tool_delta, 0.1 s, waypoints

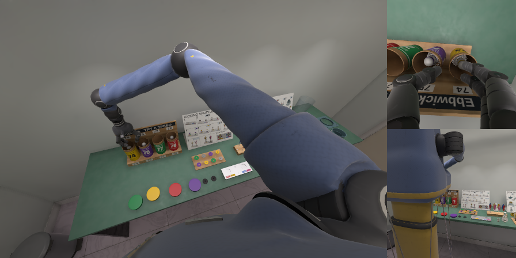R -422 711 515, 0 100 0, -95 0 -31, 44, tips 0 -34 176, 15 32 178, -15 33 178. Base. Camera 934, 0 75 66, 100 0 0

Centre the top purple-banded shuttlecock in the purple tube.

R499478500499500500499t500500500i500500500m500499501 B500500500
